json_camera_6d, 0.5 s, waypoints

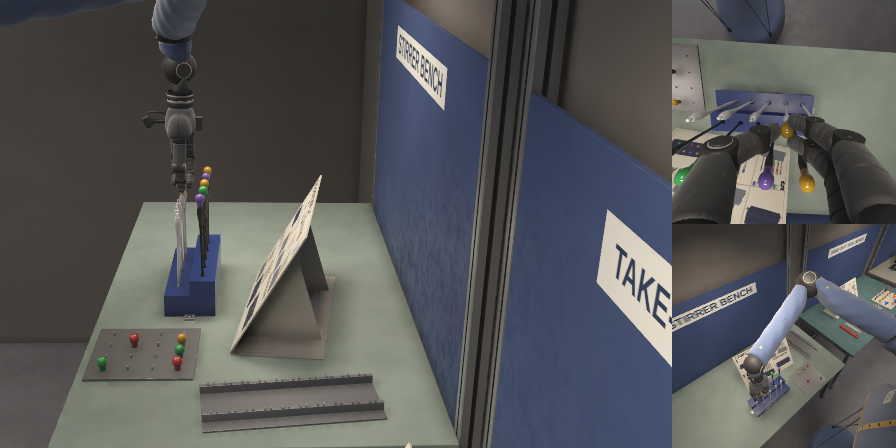R -360 -102 2033, -4 94 34, -8 -34 94, 7, tips 0 -16 177, 15 14 178, -15 15 178. Base. Camera 866, 3 -94 -34
{"arm": {"position": [-0.360, -0.102, 2.033], "rotation": [-0.996, -0.009, -0.090, -0.081, -0.344, 0.935], "gripper": 0.007, "thumb": [0.000, -0.016, 0.177], "index": [0.015, 0.014, 0.178], "middle": [-0.015, 0.015, 0.178]}, "base": [0.000, 0.000, 0.000]}

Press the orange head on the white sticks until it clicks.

{"arm": {"position": [-0.360, -0.101, 2.034], "rotation": [-0.996, -0.009, -0.089, -0.081, -0.343, 0.936], "gripper": 0.017, "thumb": [0.000, -0.021, 0.177], "index": [0.015, 0.018, 0.178], "middle": [-0.015, 0.019, 0.178]}, "base": [0.000, 0.000, 0.000]}
